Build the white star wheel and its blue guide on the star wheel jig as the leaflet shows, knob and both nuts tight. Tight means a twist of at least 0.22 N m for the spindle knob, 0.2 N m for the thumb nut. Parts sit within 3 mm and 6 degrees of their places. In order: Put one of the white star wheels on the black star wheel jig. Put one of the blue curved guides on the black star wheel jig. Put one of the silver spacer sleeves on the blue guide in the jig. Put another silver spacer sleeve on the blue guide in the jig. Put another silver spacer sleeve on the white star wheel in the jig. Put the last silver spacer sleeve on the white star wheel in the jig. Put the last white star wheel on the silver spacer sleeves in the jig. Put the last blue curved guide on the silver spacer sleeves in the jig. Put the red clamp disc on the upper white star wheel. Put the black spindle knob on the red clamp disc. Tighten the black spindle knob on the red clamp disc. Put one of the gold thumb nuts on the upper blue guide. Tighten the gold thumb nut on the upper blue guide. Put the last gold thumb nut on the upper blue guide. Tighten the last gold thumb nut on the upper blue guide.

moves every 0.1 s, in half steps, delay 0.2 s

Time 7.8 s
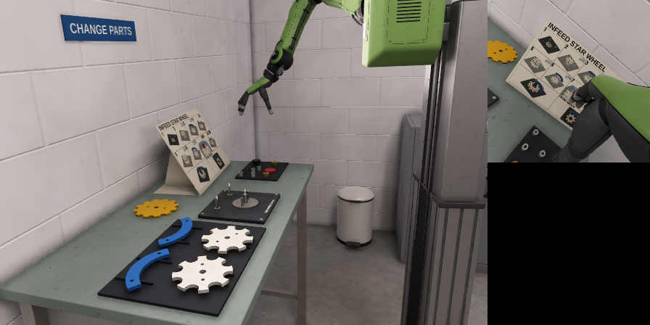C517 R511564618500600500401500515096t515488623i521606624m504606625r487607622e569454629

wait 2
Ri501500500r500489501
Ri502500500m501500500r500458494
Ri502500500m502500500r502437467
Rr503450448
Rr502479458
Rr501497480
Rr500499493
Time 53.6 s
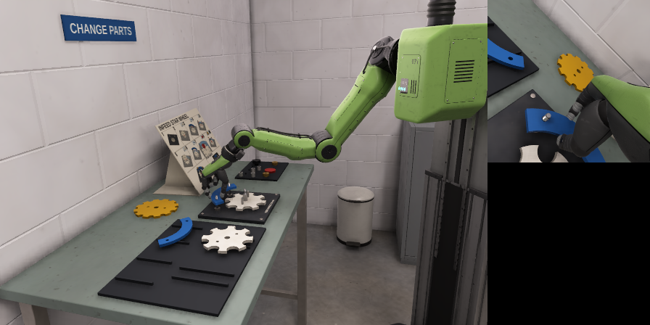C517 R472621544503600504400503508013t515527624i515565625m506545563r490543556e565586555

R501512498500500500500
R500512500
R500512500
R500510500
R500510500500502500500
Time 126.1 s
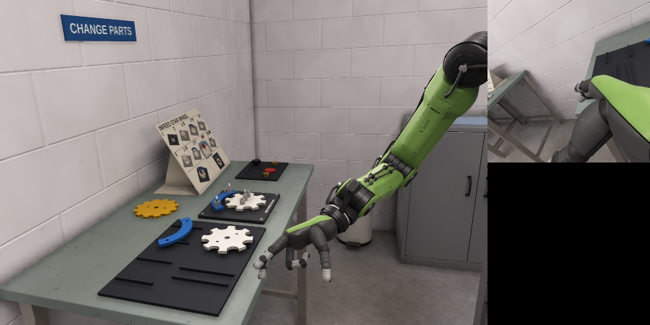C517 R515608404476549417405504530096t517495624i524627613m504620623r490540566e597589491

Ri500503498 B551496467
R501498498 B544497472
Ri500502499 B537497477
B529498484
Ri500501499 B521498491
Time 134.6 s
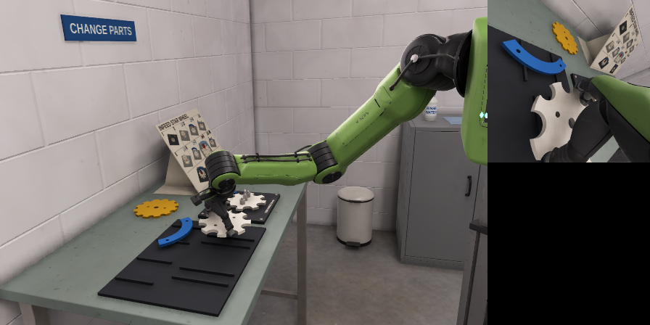C517 R483614477525595516451498587096t521501624i524631610m504611626r490540566e549576479

R501492498502498501500
hold
hold
R489498491498492496500
R476498481496484495500
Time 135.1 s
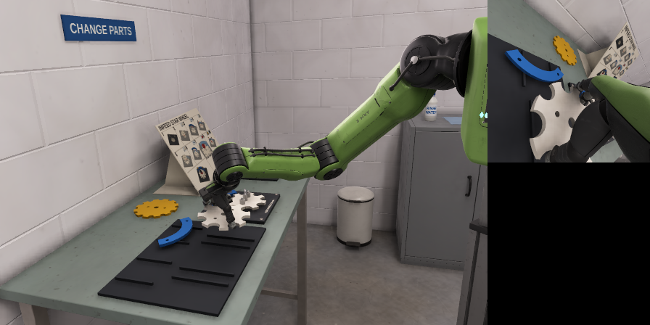C517 R483610476521596520444495583096t521502624i524631610m504611626r490540566e550575482

R466498471494476494500
R462500466492472493500
R458500462492468493500
R456498461494466494500
R456496461495466497500
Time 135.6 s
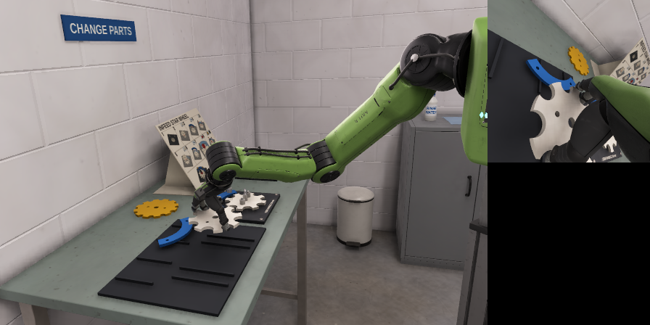C517 R477609471523595520432501573096t521502624i524631610m504611626r490540566e547576478

R456498461497466498500
R455500458497466498500
R455500458497466498500
R454498455497464501500
R455496453499464502500
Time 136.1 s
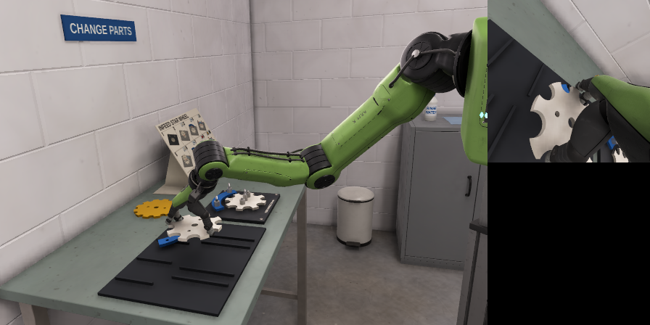C517 R465609462521595522413507549096t521502624i524631610m504611626r490540566e542577469

R456498452499464502500
R456498452501466503500
R458500453500468504500
R462500455501470505500
R468500460501472505500
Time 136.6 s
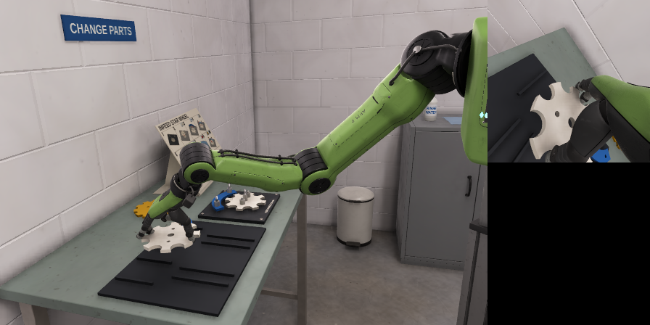C517 R453609450513595527402508519096t521502624i524631610m504611626r490540566e538576460

R473498471501478505500
R485498482501488503500
hold
hold
hold
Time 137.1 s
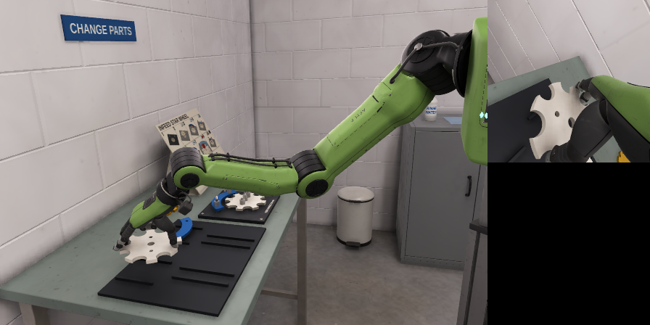C517 R444609441503595530400504498096t521502624i524631610m504611626r490540566e535575453

B497500495
B489500481
R501498503 B480501463
R505496507 B475501453
B477501457
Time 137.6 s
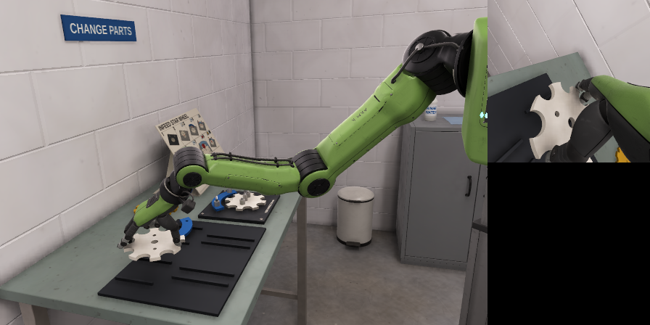C517 R447610448504595530400504501096t521502624i524631610m504611626r490540566e537575456

B485500473
B495500486
R493502489500498500500 B500500485
R495502497 B501500471
R503498506500500500500 B500500454
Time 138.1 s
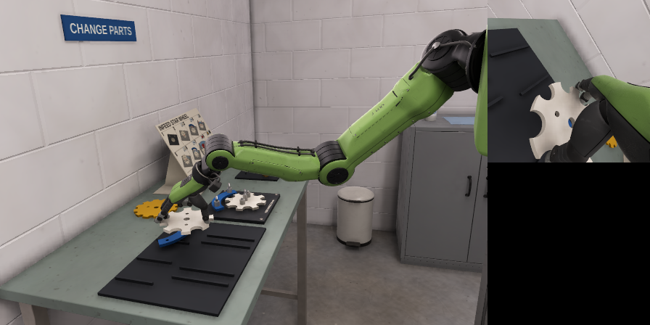C517 R460609473507595529401504512096t521502624i524631610m504611626r490540566e551575471

B500500441
B500500432
R501500498 B500500428
B500500428
R502500501500500500500 B501500432
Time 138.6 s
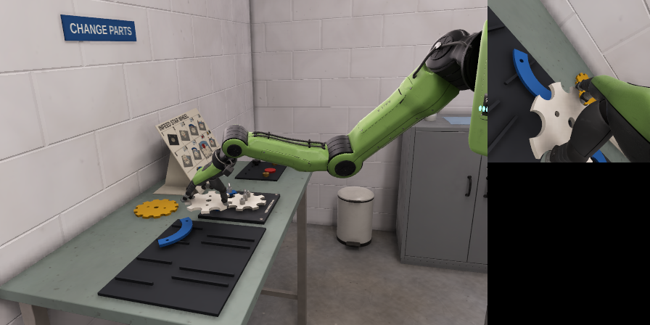C517 R474609507513595527405504531096t521502624i524631610m504611626r490540566e562575486

B501500442
B500500454
R498498496 B499500469
R498496496 B500500485
R498496496
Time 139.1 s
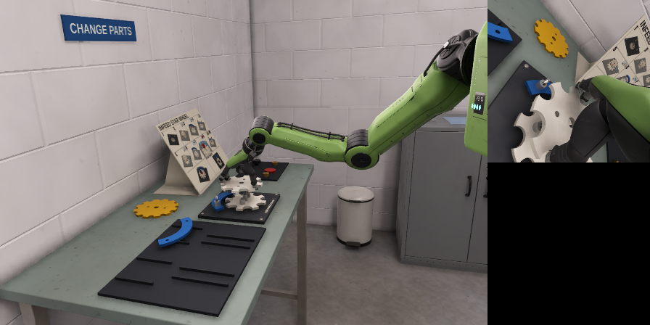C517 R497610540518595524414504550096t521502624i524631610m504611626r490540566e579575502

hold
hold
hold
R503498499
hold
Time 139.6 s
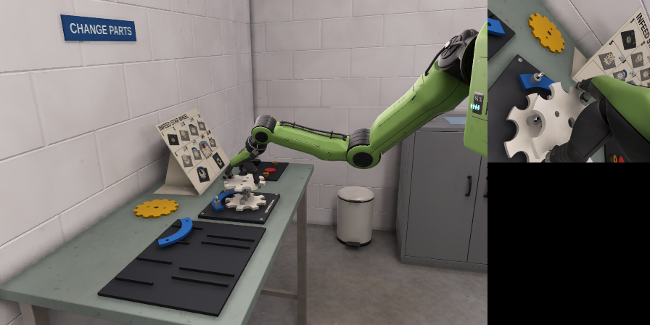C517 R498609541519595524414504551096t521502624i524631610m504611626r490540566e581575503

hold
R499516495499500502500
R500532493498500503500
R500540496
R499532497499498502500
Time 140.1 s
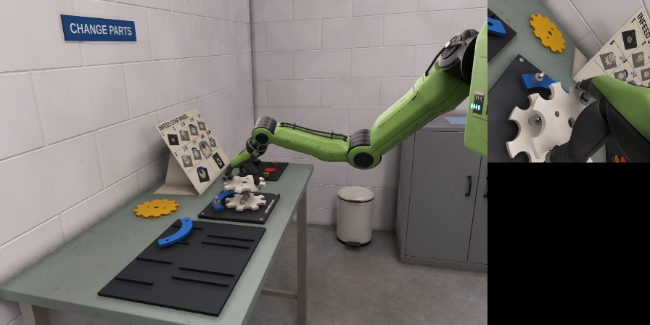C517 R498612541518596523414503551096t521502624i524631610m504611626r490540566e582576503

R499518497
R501506498500500500500
hold
R500498500
hold
R497500501
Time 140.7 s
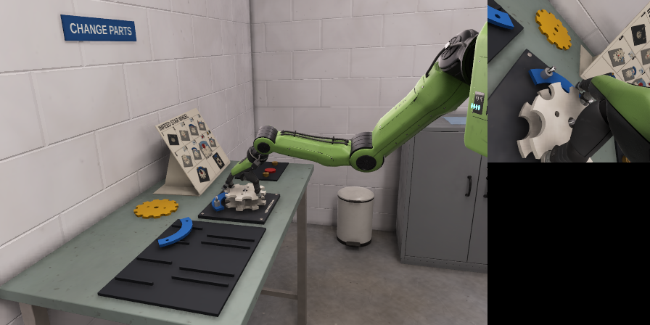C517 R498617540517596522414503551096t521502624i524631610m504611626r490540566e583577501

R497502501
R498504499
R501504498500500500500
R503506499
R502506501
R500506500
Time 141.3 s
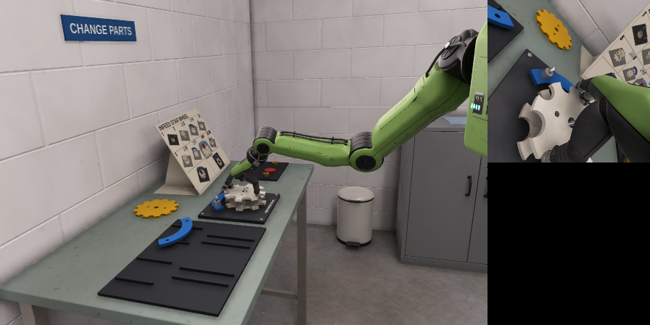C517 R498618540517596522414503551096t521502624i524631610m504611626r490540566e583577501

R500504500
R500502500
R500502500
hold
hold
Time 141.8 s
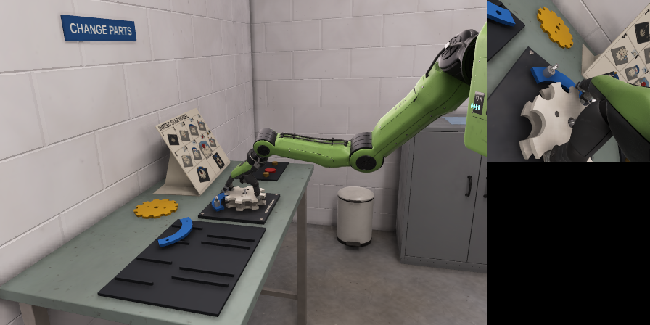C517 R498620541517596522414503551096t521502624i524631610m504611626r490540566e583578501

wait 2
Rt500498500i501503497m500509498
Rt498485498i501505495m500513496
Rt497483497m500516494
Rt497485497m500507497
Rt499494498i500502498m500499500
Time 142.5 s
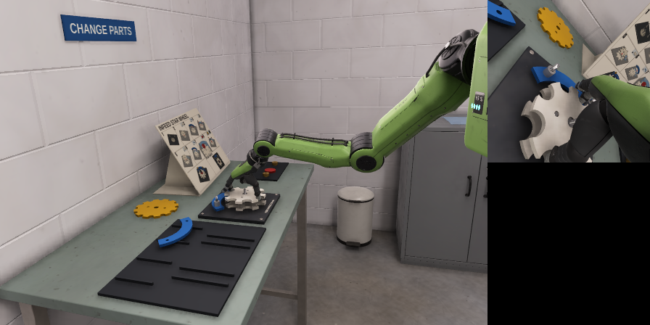C517 R498620541517596522414503551096t520493624i525632609m504621623r490540566e583578501

Rt501504501i500501499m500496501
Rt501509502m500496501
Rt501509503i500501499
Rt500504502
hold
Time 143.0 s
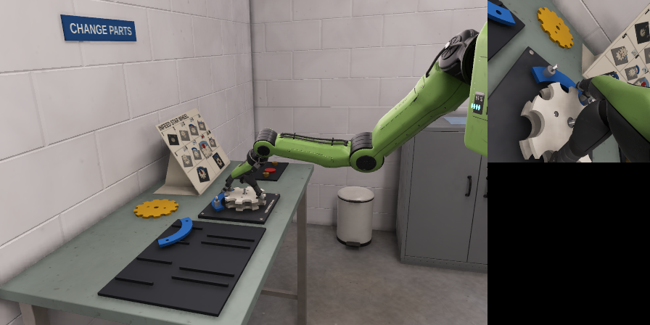C517 R498620541517596522414503551096t519489623i524632609m504622622r490540566e583578501

Rt500502500
hold
hold
hold
R498502499
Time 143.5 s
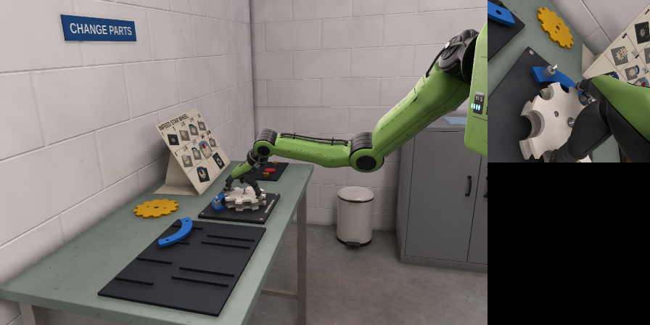C517 R498620541517596522414503551096t519495625i524631610m504621622r490540566e583578501

hold
R498500499500500500500
hold
hold
R500478500500502500500
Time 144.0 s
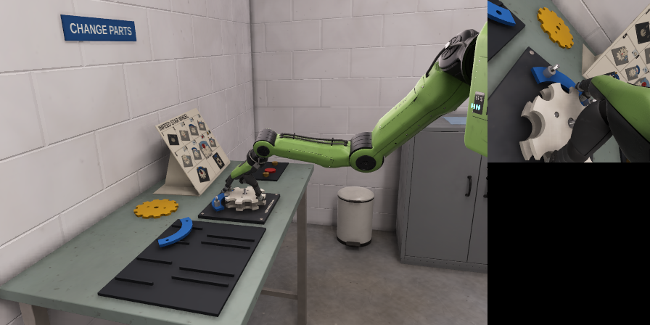C517 R498620541517596522414503550096t519495624i524631610m504621622r490540566e582578501

R500456500500506500500
R502450504496514500500
R506460506491524499500
R508474507487530502500
R507486508486534501500
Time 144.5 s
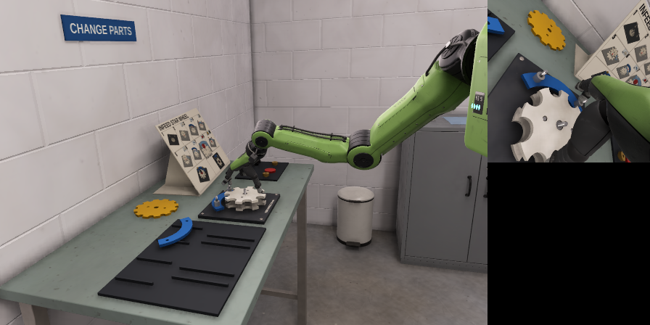C517 R498612541518597519418504556096t519495624i524631610m504621622r490540566e581576502

R508494509486536501500
R508494509487536502500
R509498508487536502500
R509498508487536502500
R510500506487536502500
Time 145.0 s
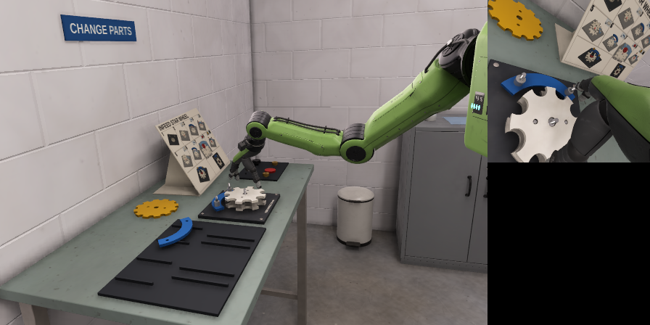C517 R500610542519598500439512578096t519495624i524631610m504621622r490540566e577572503

R510500506490536501500
R512500507490538501500
R510498506490538501500
R511498504491536499500
R511500504491536499500
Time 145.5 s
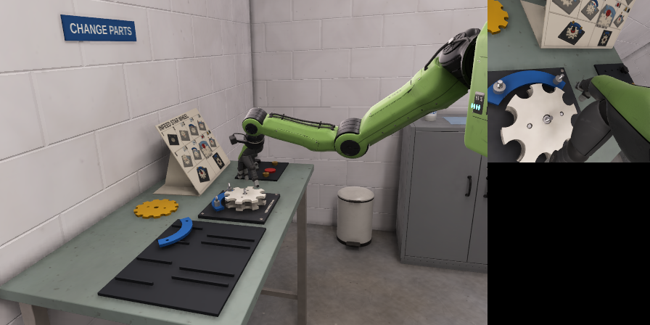C517 R503610543514597483471521593096t519495624i524631610m504621622r490540566e573567504

R513500505493538500500
R514500504494538499500
R514498504494536499500
R514498504494538499500
R512498503497538498500
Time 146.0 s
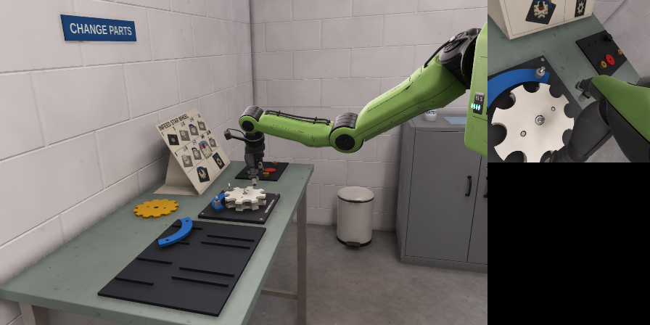C517 R506609544507596472504527596096t519495624i524631610m504621622r490540566e570563505

R515500502497538498500i500501499
R515500502498536496500
R515500502498538496500
R515500502498538496500
R516500500499538495500
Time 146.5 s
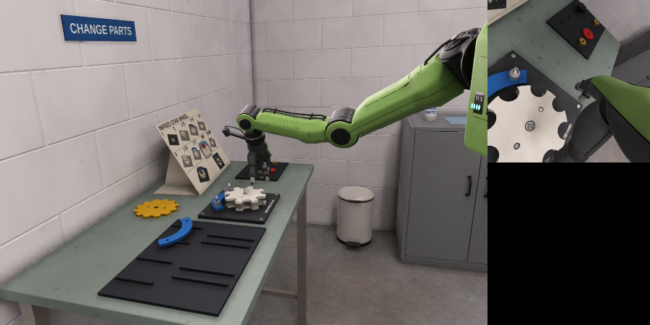C517 R508609544499595468533530589096t519495624i524630611m504621622r490540566e568560505

R519500499499536495500
R519500499500536493500
R519500499500538493500
R518500497501538491500
R517500498501538491500
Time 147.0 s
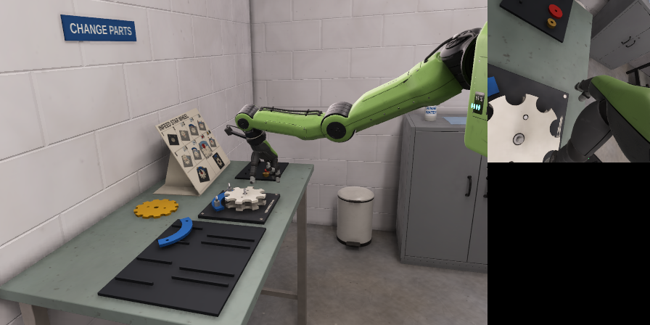C517 R513610544493595469566528570096t519495624i524630611m504621622r490540566e564555506

R517500498499536490500
R518498497499536490500
R519498495502536489500
R522500494504536489500
R522500494504536489500
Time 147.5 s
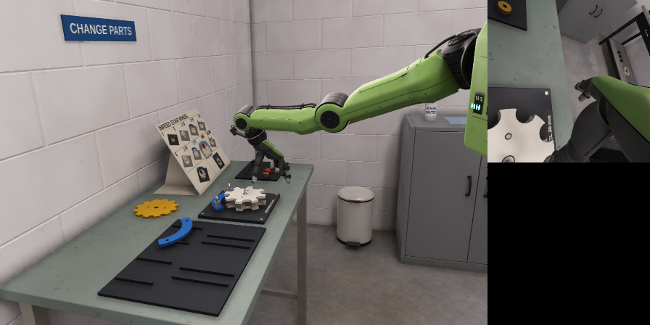C517 R517610544490595471586523546096t519494624i524630611m504621622r490540566e561549506

R523498492507534488500
R521500491507532488500
R519502490507528488500
R516500493506522490500
R510500494504512493500
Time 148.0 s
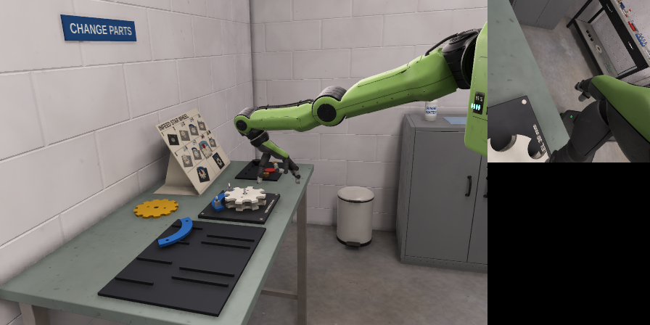C517 R522610543493598479598511518096t519495624i524630610m504621622r490540566e559545506

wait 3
R500500500
hold
Rt500499500i499498501m500493502
Rt498497500i495490507m500468502
Rt497495499i493482510m501434482
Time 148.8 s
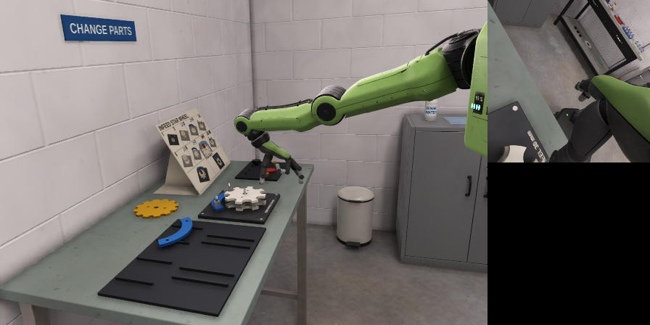C517 R524610542495598482599507511096t519494624i524630610m504621622r490540566e559544506

Rt497495499i493481510m502434455
Rt498497499i496486506m502460457
Rm501489475
Rm501498493
Rm501500494
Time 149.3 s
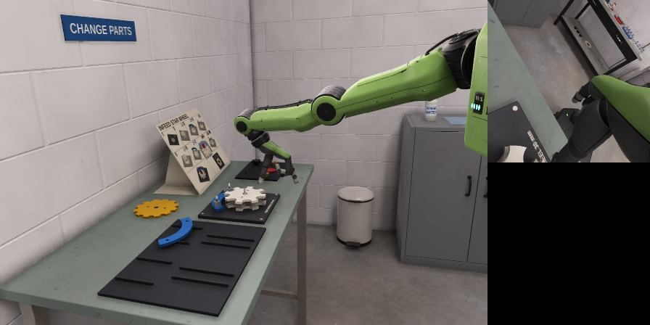C517 R524610542495598482599507511072t515488623i516606623m506544580r490540566e559544506

hold
Rm500500497 B500500501
B500500502
B500500503
B504500505
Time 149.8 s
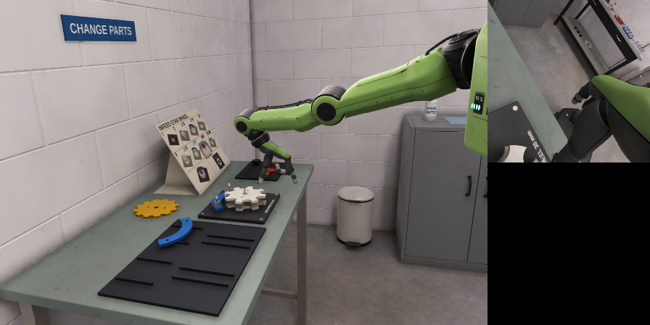C517 R524610542495598482599507511072t515488623i516606623m506544574r490540566e559544506

B515500513
B530501523
R490504497 B544501534
B554502541
R493502496 B560502546
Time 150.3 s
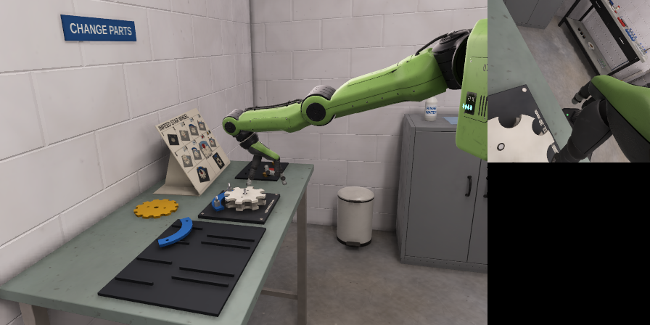C517 R510609536495598482598508516072t515488623i516606623m506544574r490540566e549544503

B561503547
B557502544
B549502537
B537501527
B522501517
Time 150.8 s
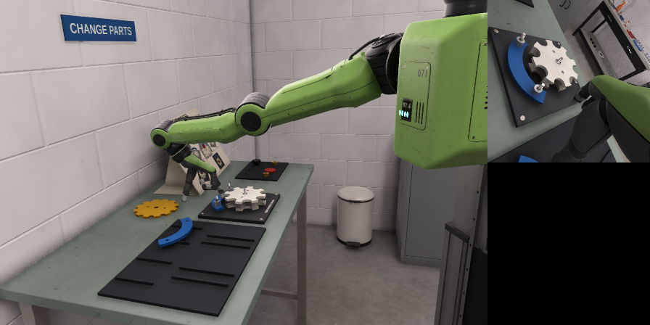C517 R461610512499598481595507532072t515488623i516606623m506544574r490540566e507544486

R509496505
hold
hold
hold
hold
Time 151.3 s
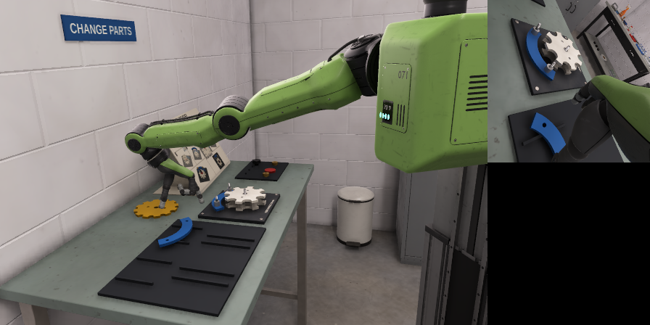C517 R450610505500598481593507536072t515488623i516606623m506544574r490540566e493545479

R497502498
hold
hold
hold
hold
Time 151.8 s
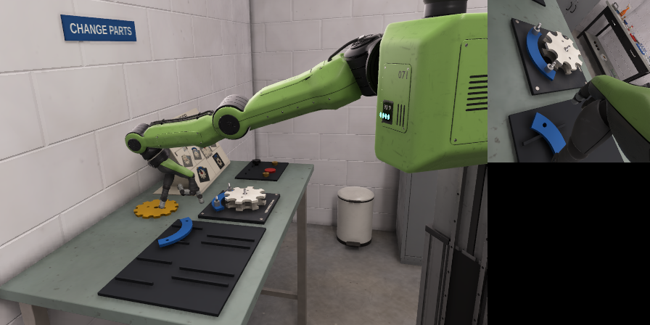C517 R450610505500598481593507536072t515488623i516606623m506544574r490540566e493544479

hold
hold
hold
hold
hold
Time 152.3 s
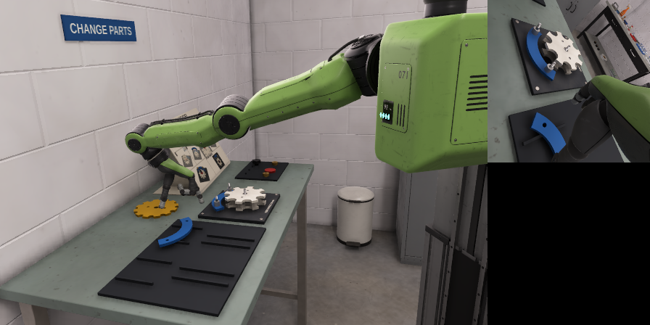C517 R450610505500598481593507536072t515488623i516606623m506544574r490540566e493544479

hold
R500504500504506500500t500503501i500492502
R500510500511512502500t500511501i500482502
R505516496513518501500t500512501i500483501
R508522493514518499500t499512500i499488500
R510538490518512501500t499511500i499488500
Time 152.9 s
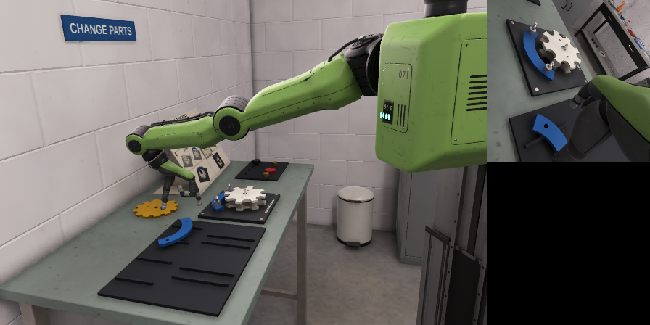C517 R450612505498599487596506529054t516498625i516590625m506544574r490540566e493545478

R513554489521502503500t500512500i500494500
R511552493518492506500t500511500i500495500
R506540497509488508500t500504500i500495500
R503530499505488507500t501514499i502483498m500500498r500501498
R501524498503492506500t500499500i500499500m499500500r500501500
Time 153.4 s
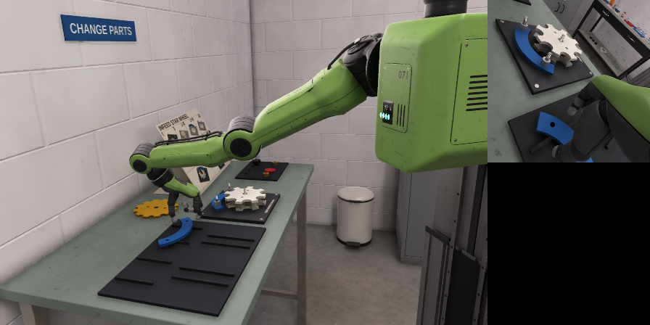C517 R453623503494600501596505529033t515513625i515578625m506544574r490540566e500560476

R500514500502496504500t500500499i500505500m500500501r500500501
Rt500496500m500500501
R500500500
hold
Rt500505500i500496500
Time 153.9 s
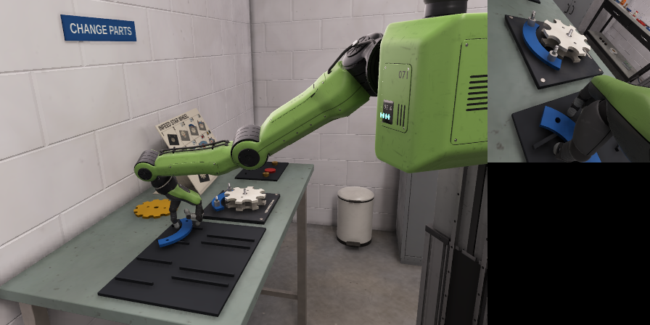C517 R453626503491600503594507533031t515515624i515578625m506544574r490540566e502564476

Rt500506500i500495500
hold
Rt500504500i500496500
Rt500504500i500496500
Ri500496500
Rt500504500i500496500
Rt500504500i500496500
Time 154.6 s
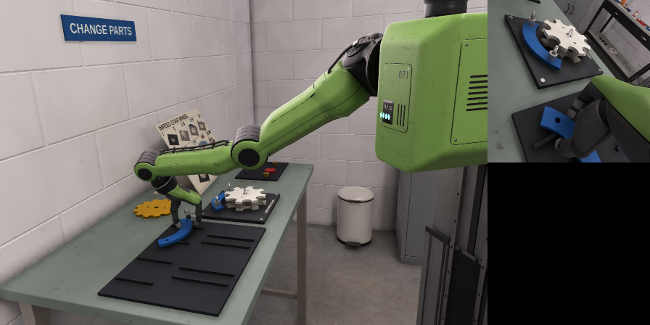C517 R453626503491600503594507533020t515522624i515572625m506543574r490540566e502563476

Rt500504500i500496500
Rt499500500i499500500
Rt500513497i501487497m500500499r500500498
Rt502526491i503474491m500500497r500500497
Rt504535485i506466485m500500497r500500497
R500498500m500500497r500500497
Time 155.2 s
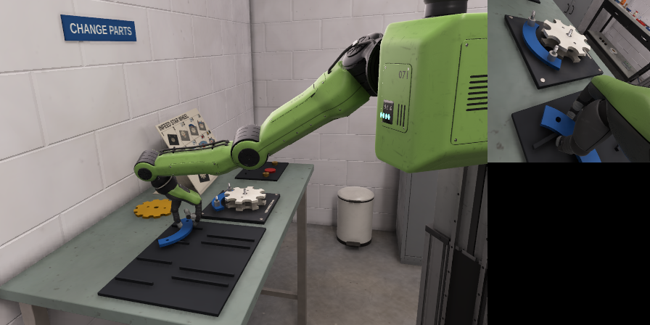C517 R453626503491600503594507533015t515526624i515568625m506543574r490540566e502563476

R500494500t504534485i506465484m500500497r500500497
R499484502498504496500t504534486i507465484m500500497r500500497
R498472503495510493500m500500497r500500497
R495458504492514491500
R494450503487516490500m500500497r500501497
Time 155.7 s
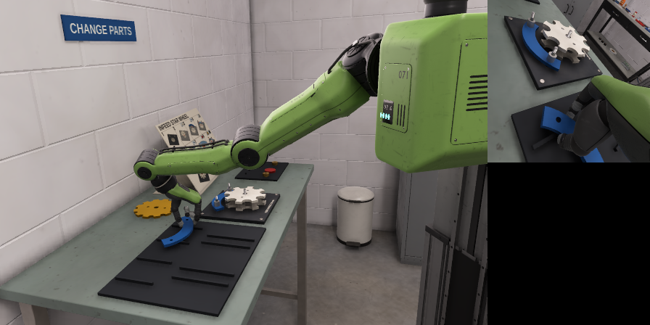C517 R453624504493600502595506531011t514529624i516567625m506544568r490540560e500560476

R492448507485506494500
R491454508482496499500m500500497
R494470506484488500500m500501498r500501499
R496484502487486499500
R498496499493490500500
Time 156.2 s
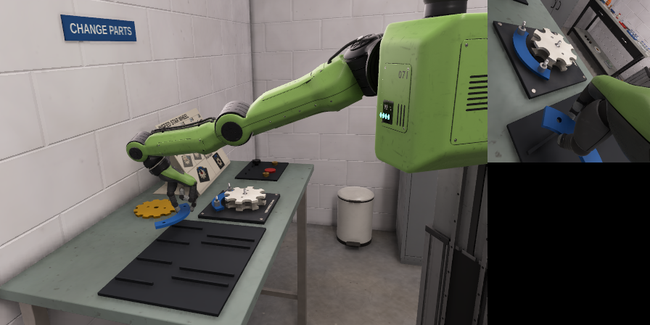C517 R451612505498599489597505525012t514528624i515567625m506544564r490541557e493545478

Rm500501499r500501499
hold
R501498498500500500500
hold
R499498502
R495486513496496502500
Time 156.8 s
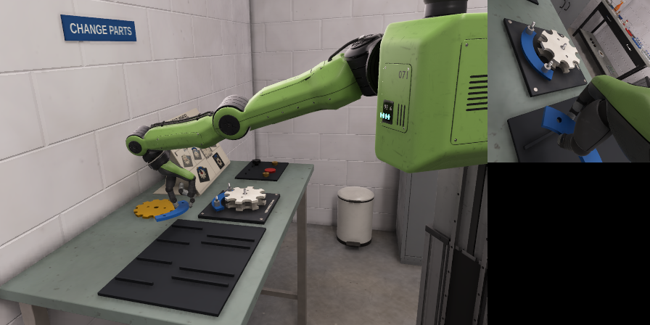C517 R451611505499599485595506531012t514528624i515567625m506545563r490543556e493545479

R491472527494490506500
R488470537492480509500
R489478540492472509500
R493486533492468507500
R498490524489466503500
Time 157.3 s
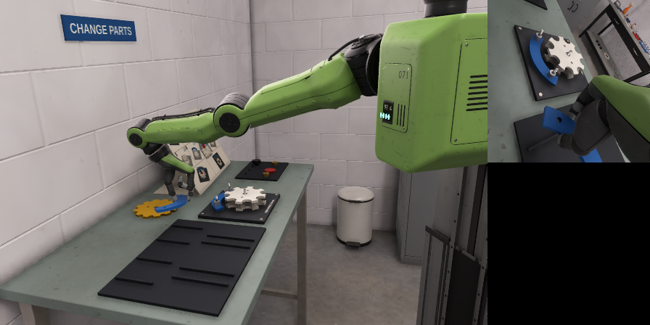C517 R449606510496598480591512540012t514528624i515567625m506545563r490543556e494544483

R501494514486464501500
R504496509485466498500
R508496502482468494500
R512498495479472492500
R515498486474474489500
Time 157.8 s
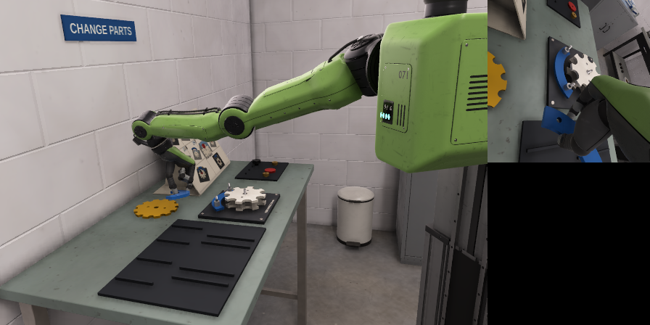C517 R449604515502595470576518562012t514528624i515567625m506545563r490543556e496546485

R517500482475476488500
R517502482476474490500
R516502484476474490500
R515502486476472493500
R511502488480470495500
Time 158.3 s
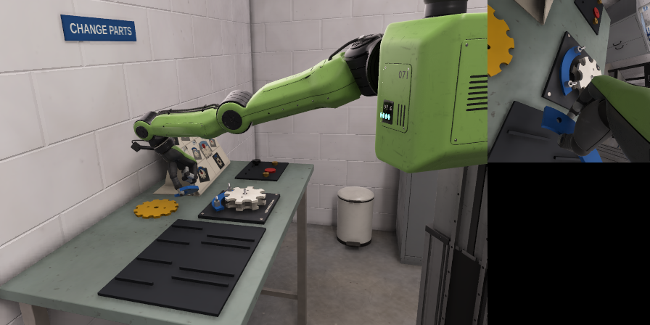C517 R453604511519586453561527574012t514528624i515567625m506545563r490543556e495542486

R509504489480468495500t506534485
R509504489479468497500
R509504489479468497500
R509502489479468497500
R510504487480468495500
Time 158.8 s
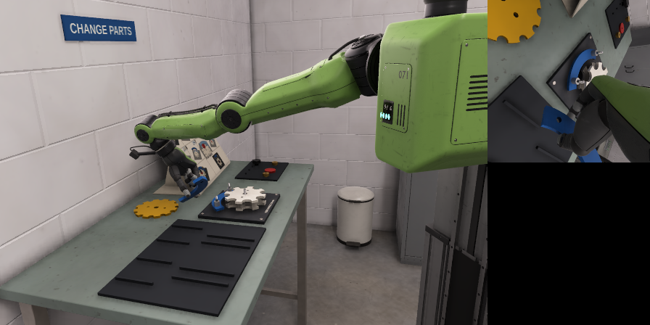C517 R457605508539573444539542582012t515528624i515567625m506545563r490543556e495542485

R511506485480470495500
R512508484480470495500
R510508483480470495500
R508506486480470495500
R509502489479468497500
